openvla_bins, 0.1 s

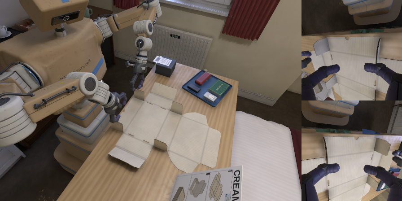R -134 46 791, 20 31 93, 35 -91 23, 47, tips 0 -32 130, 0 31 131. L -76 -54 890, -18 93 32, 36 -24 90, 47, tips 0 32 130, 0 -31 130. Base. Camera 736, 7 -68 -73

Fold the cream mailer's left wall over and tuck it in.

128 129 128 128 128 128 95 128 128 128 128 128 128 128 128 128 128 128 128 96 128 128 128 128 128 128 128 128 128
